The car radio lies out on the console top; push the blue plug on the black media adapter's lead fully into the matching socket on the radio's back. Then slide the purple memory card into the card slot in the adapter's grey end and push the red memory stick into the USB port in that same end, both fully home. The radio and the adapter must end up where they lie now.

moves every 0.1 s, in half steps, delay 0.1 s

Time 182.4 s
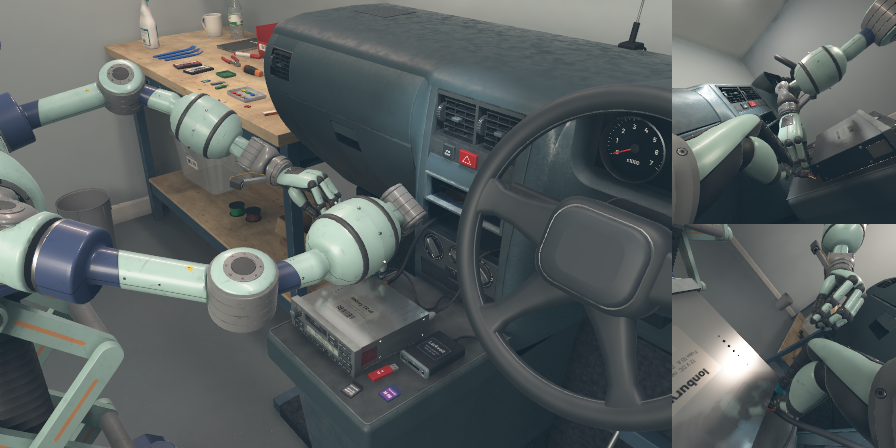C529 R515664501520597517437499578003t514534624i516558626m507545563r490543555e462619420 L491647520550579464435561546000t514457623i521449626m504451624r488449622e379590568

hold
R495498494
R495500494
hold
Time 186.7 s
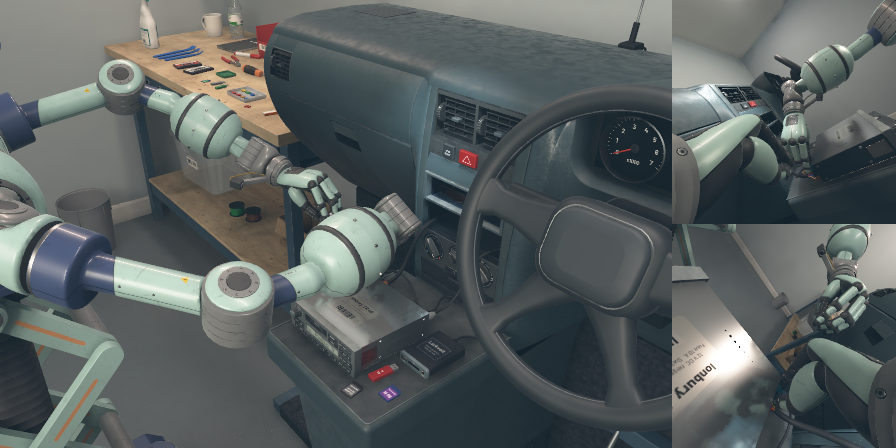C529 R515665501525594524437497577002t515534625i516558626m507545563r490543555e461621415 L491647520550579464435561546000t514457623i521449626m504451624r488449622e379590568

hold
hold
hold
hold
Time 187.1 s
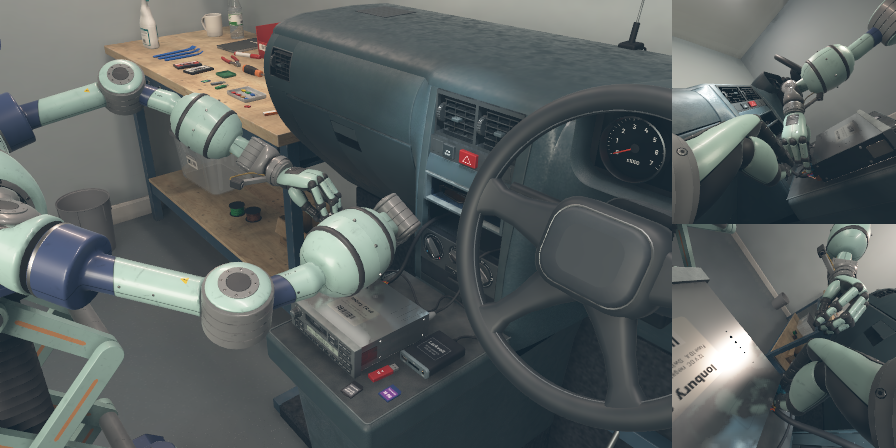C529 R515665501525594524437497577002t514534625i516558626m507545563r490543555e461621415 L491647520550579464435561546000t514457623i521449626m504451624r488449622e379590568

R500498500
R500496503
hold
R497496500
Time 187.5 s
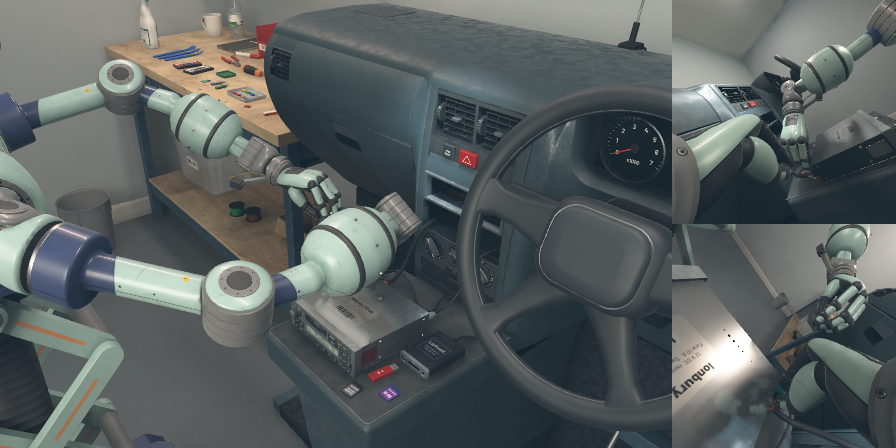C529 R515664501525594524437497577002t515534625i516558626m507545563r490543555e461621416 L491647520550579464435561546000t514457623i521449626m504451624r488449622e379590568

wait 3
R494498497
R493498496
R493498496
hold
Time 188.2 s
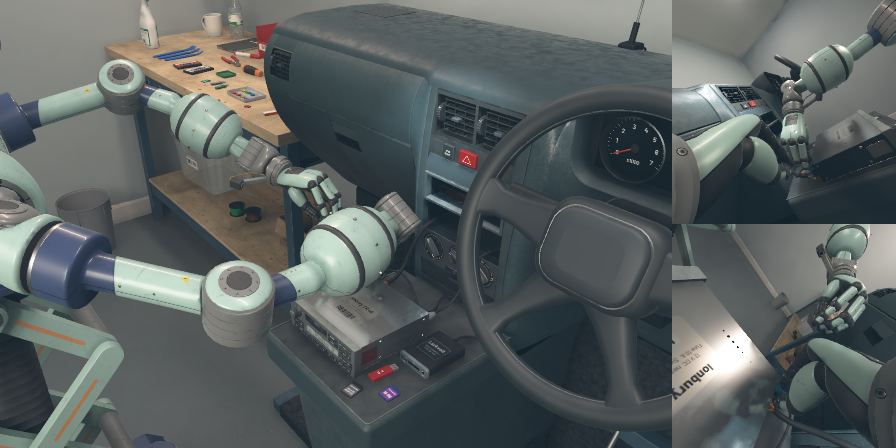C529 R515664501525594524437497577002t515534625i516558626m507545563r490543555e461621415 L491647520550579464435561546000t514457623i521449626m504451624r488449622e379590568

R494498497
hold
hold
hold
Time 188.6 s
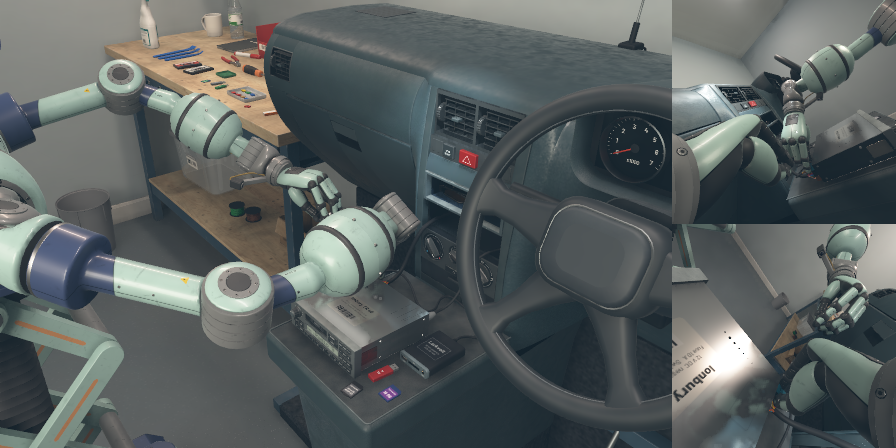C529 R515664501525594524437497577002t514534625i516558626m507545563r490543555e461621415 L491647520550579464435561546000t514457623i521449626m504451624r488449622e379590568

Rt502509498i501488496
R496496496501504499500
hold
R496498496500502500500
hold
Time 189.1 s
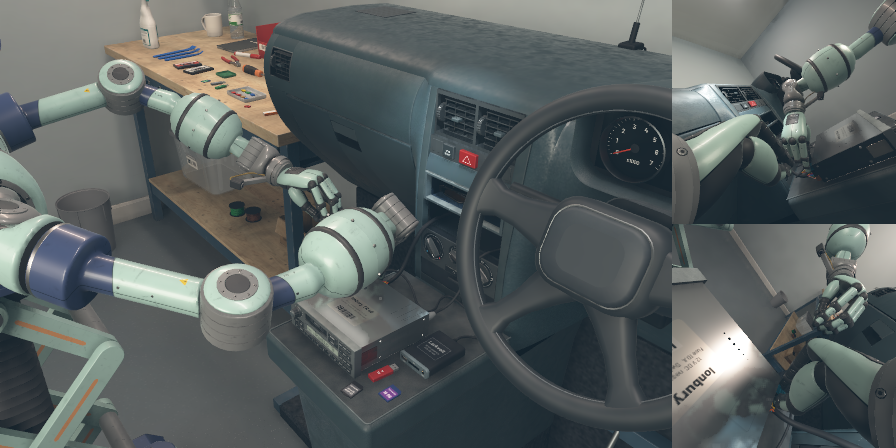C529 R515664501526593524438497578003t514533625i516558626m507545563r490543555e461621414 L491647520550579464435561546000t514457623i521449626m504451624r488449622e379590568

hold
hold
R495496494
hold
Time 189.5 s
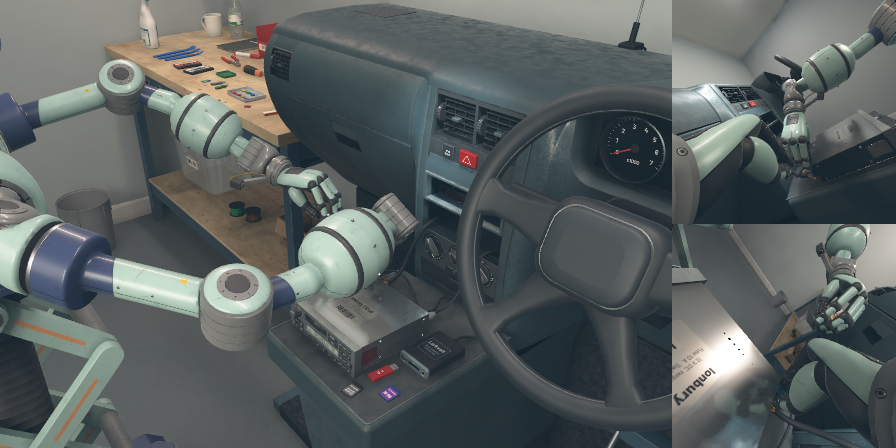C529 R515664501526594524438497579003t514533625i516558626m507545563r490543555e461621414 L491647520550579464435561546000t514457623i521449626m504451624r488449622e379590568

Rt503510497i502489496
R494498497
hold
hold
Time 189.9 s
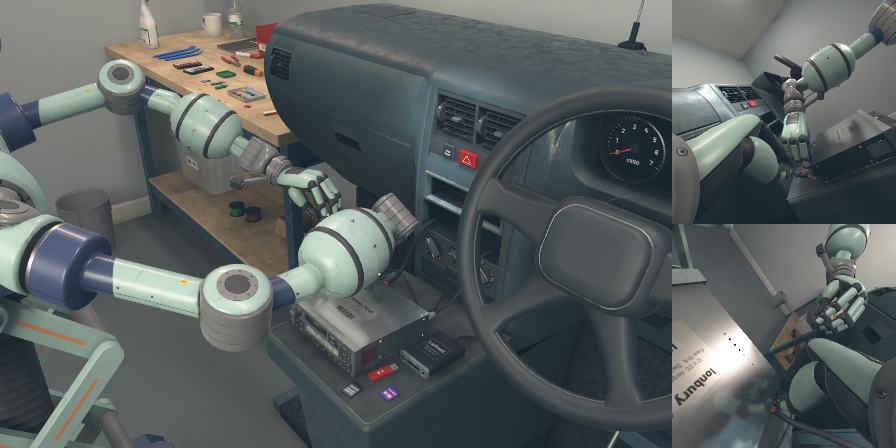C529 R514664501526594524438497579003t514533625i516558626m507545563r490543555e461621414 L491647520550579464435561546000t514457623i521449626m504451624r488449622e379590568

R497498497
R500498500
R501496501497498503500
R503498503496496507500
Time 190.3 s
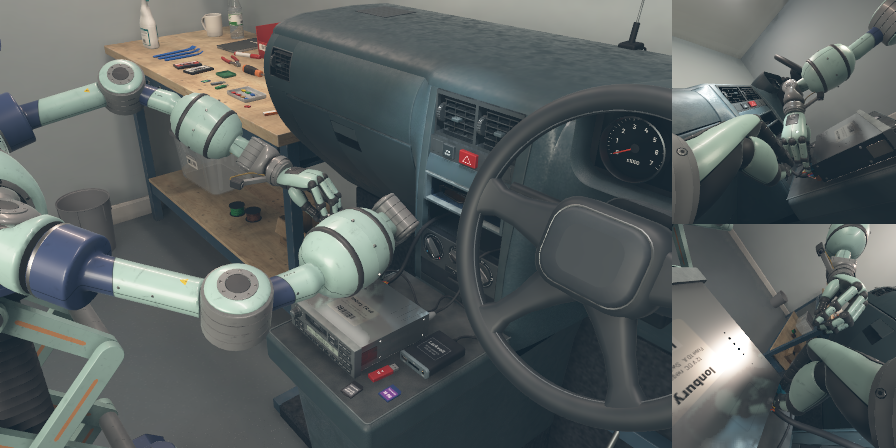C529 R515664501525594524438497578003t515533625i516557626m507545563r490543555e461621416 L491647520550579464435561546000t514457623i521449626m504451624r488449622e379590568

R503498503495494510500
R501498501497496508500
R497498500498498504500
hold
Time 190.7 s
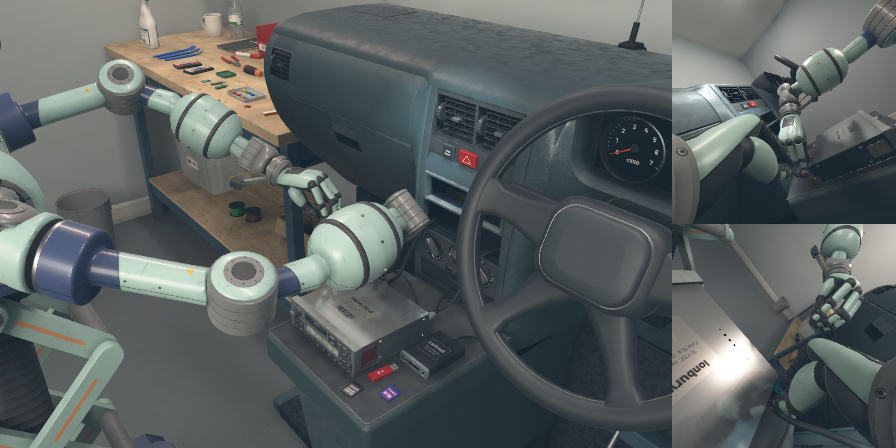C529 R516665502518596522436495576003t516533625i516557626m507545563r490543555e462621422 L491647520550579464435561546000t514457623i521449626m504451624r488449622e379590568

hold
hold
hold
Rt500510497
R494496497499498499500
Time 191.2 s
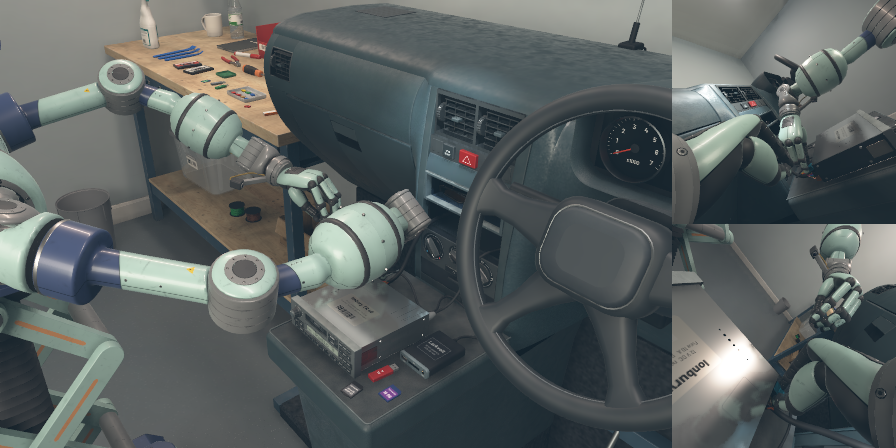C529 R516665502518596522435495576003t516533625i516557626m507545563r490543555e462621422 L491647520550579464435561546000t514457623i521449626m504451624r488449622e379590568

R493496498496492496500t499510497i501490497
R492496500493486493500r500500501
R493498498494490497500i502491497m500500501
R496498498499496499500
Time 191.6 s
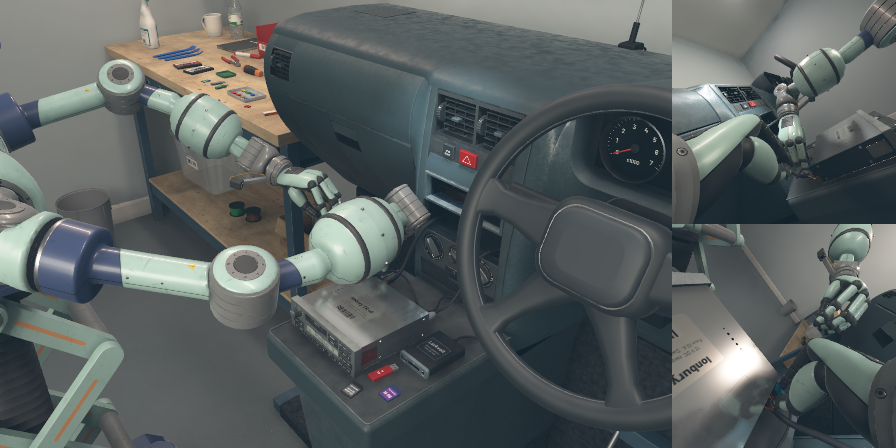C529 R515664502520596519430500572003t515533625i516558626m507545563r490543556e463619424 L491647520550579464435561546000t514457623i521449626m504451624r488449622e379590568

hold
R494498497500500500500t501509498
R494498497
hold
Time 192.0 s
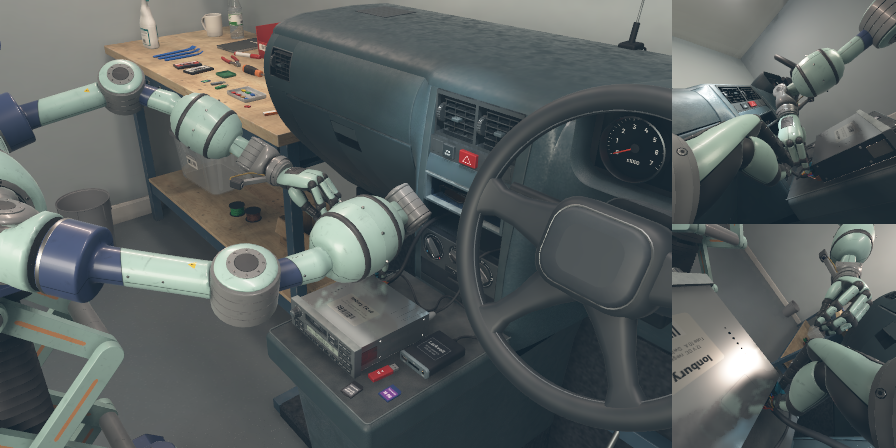C529 R515664501520596519430500571003t515533625i517557626m507545563r490543556e463619424 L491647519550579464435561546000t514457623i521449626m504451624r488449622e379590568

Ri501491497
hold
hold
R494498497
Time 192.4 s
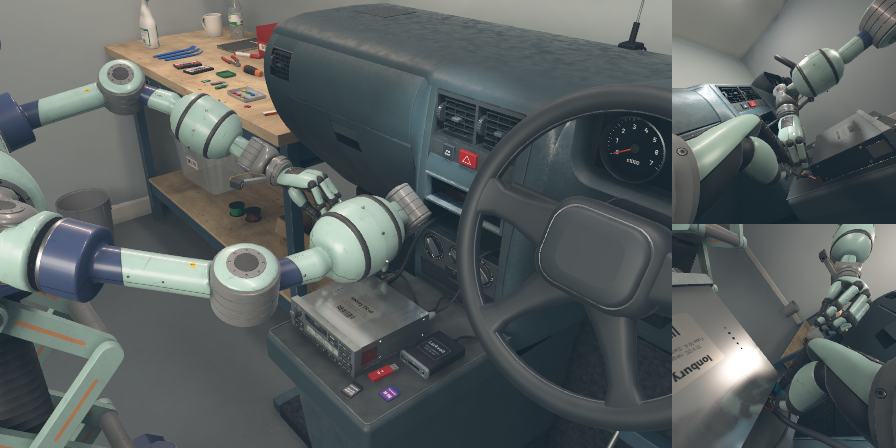C529 R515664502519596519430500571003t515533625i516557626m507545563r490543556e463619424 L491647519550579464435561546000t514457623i521449626m504451624r488449622e379590568

R493498496
R493498496501500501500
R493498496504500502500
R494500497506500503500
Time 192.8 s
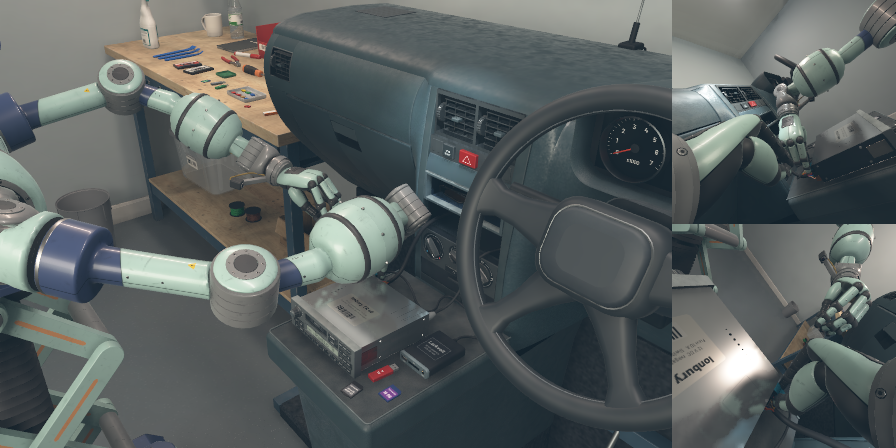C529 R515664501519596520430499571003t515533625i516557626m507545563r490543556e463620424 L491647520550579464435561546000t514457623i521449626m504451624r488449622e379590568

R494500497
R494500500501504501500e502496528
R494498500500506500500
R496496498501506499500
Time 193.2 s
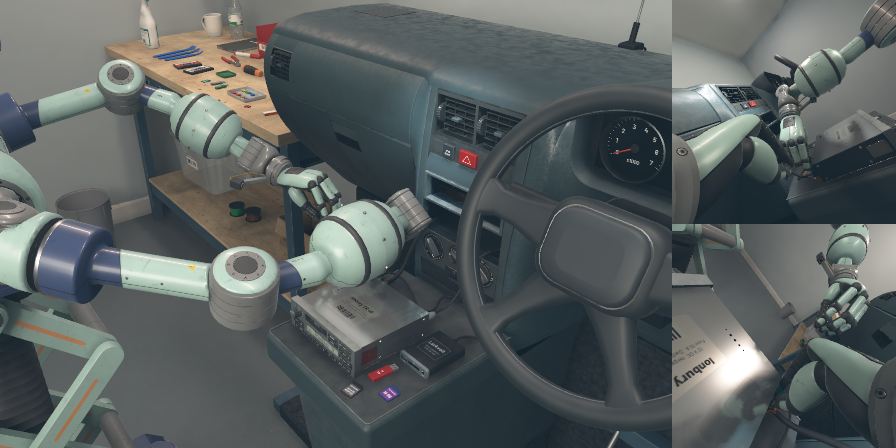C529 R515665501518596521432497573003t515533625i516557626m507545563r490543556e462619422 L491647520550579464435561546000t514457623i521449626m504451624r488449622e379590568

R494498497500506500500
R494500497500506500500
hold
R494498497500504500500
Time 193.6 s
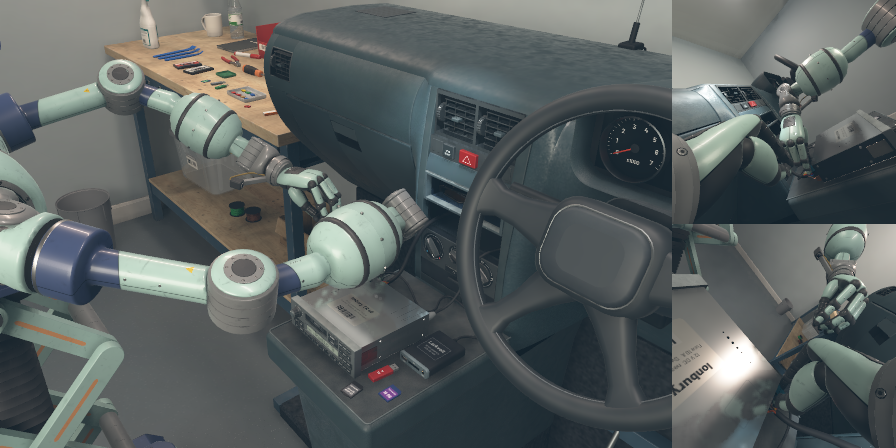C529 R514665501519596521434497575003t515533625i516557626m507545563r490543556e462620421 L491647519550579464435561546000t514457623i521449626m504451624r488449622e379590568

R494496497500506500500
R496496496
hold
hold
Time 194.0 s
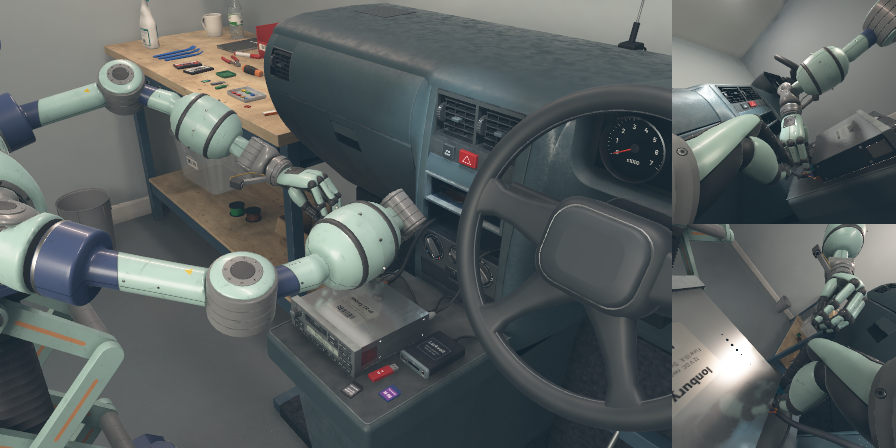C529 R514665501519596520436497577003t515533625i516557626m507545563r490543556e462620419 L491647520550579464435561546000t514457623i521449626m504451624r488449622e379590568

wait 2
R494498497
hold
R494498497
R494496497
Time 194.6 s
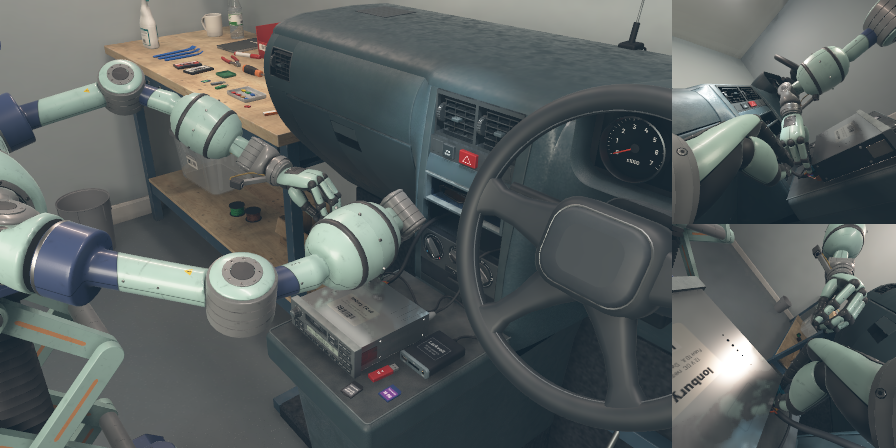C529 R514665501519596520436497577003t515533625i516557626m507545563r490543556e462620419 L491647519550579464435561546000t514457623i521449626m504451624r488449622e379590568

R494496497
R494496497
R494496497
hold
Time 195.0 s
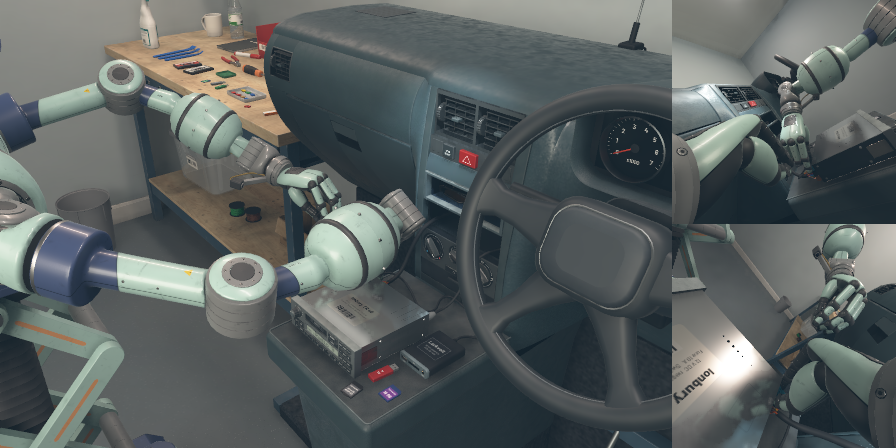C529 R514665501519596520436497577003t515533625i516557626m507545563r490543556e462620418 L491647520550579464435561546000t514457623i521449626m504451624r488449622e379590568

R494496497
hold
hold
hold
R496494498
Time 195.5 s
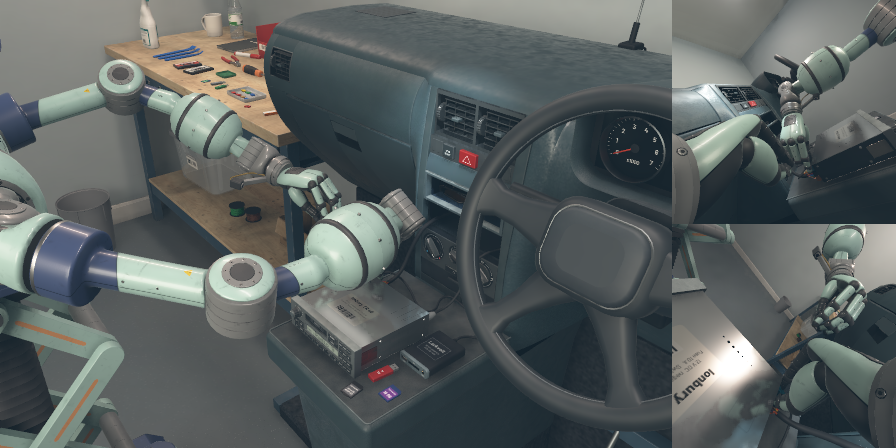C529 R514665501519596520436497577003t514533625i516557626m507545563r490543556e462620418 L491647520550579464435561546000t514457623i521449626m504451624r488449622e379590568

hold
R496494498
R494494497
hold
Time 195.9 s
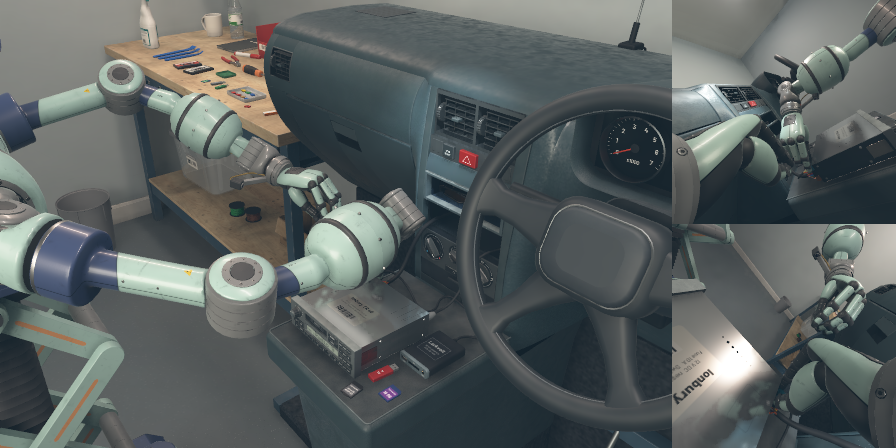C529 R514664501519596520436497577003t515533625i516557626m507545563r490543556e462620418 L491647520550579464435561546000t514457623i521449626m504451624r488449622e379590568

R494494497
R494494497
hold
hold
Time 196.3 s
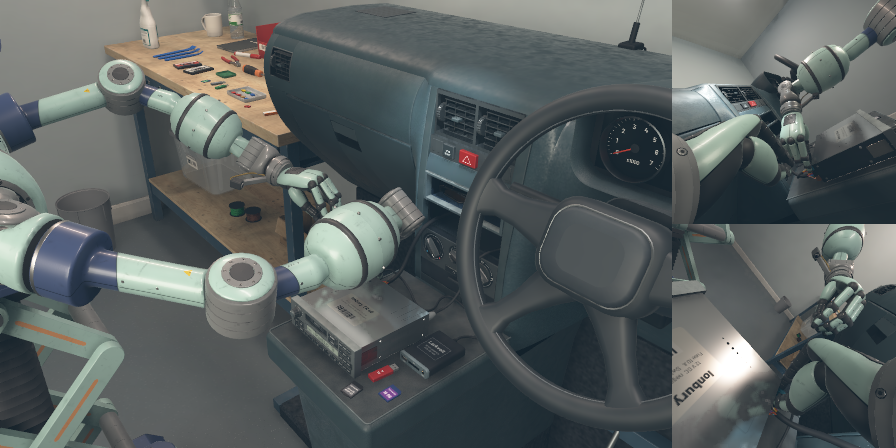C529 R514664500519596520436497577003t515533625i516557626m507545563r490543556e462620418 L491647520550579464435561546000t514457623i521449626m504451624r488449622e379590568

hold
R493496496
R492498494
Rt502510497i501492498m500500501r500499501
hold
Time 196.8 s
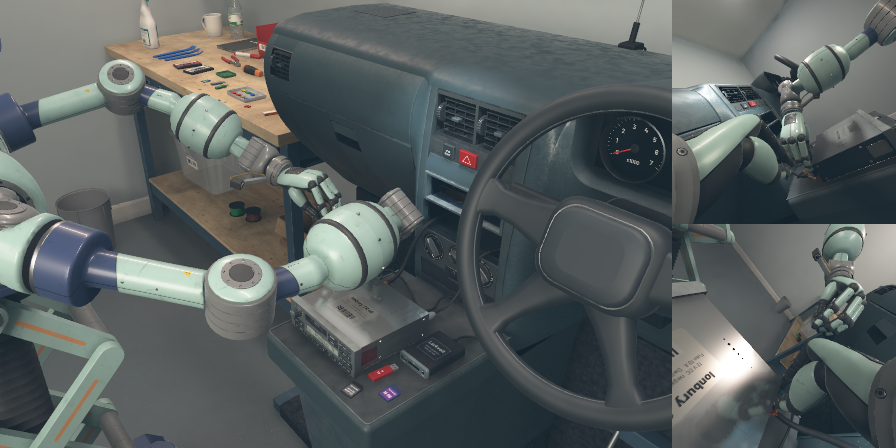C529 R513664500519596520436497577003t515533625i516557626m507545564r490543556e462620417 L491647520550579464435561546000t514457623i521449626m504451624r488449622e379590568

hold
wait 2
Rt501505499i500495499
Rt500500501i500499500
Rt500499500i500501500
